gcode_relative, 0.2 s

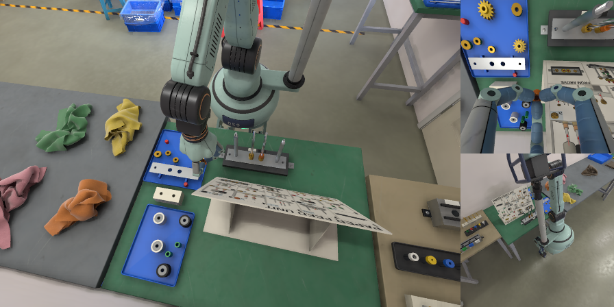R 359 -46 930, 1 -1 -100, 49 87 0, 10, tips 0 -14 132, 11 6 132, -11 6 132. Base. Camera 611 95 1484, -47 -11 -88, -19 98 -3

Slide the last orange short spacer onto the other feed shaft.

G91 G1 X-29.7 Y32.9 Z15.6 A0.0 B0.0 C0.0 S0.0
